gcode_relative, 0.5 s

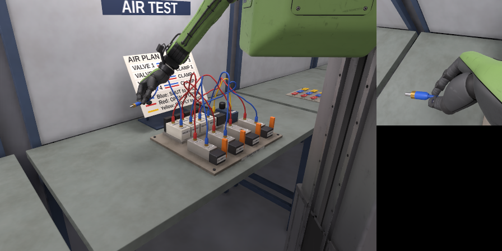R 399 -454 1073, 17 70 -70, 78 -53 -34, 0, tips 20 38 125, 21 57 126, 6 33 91, -11 40 108. Base. Camera 203 432 1361, 3 -92 -39, -100 -4 0

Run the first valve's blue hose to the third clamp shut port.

G91 G1 X-2.1 Y9.9 Z29.9 A5.6 B-2.0 C9.4 S0.0
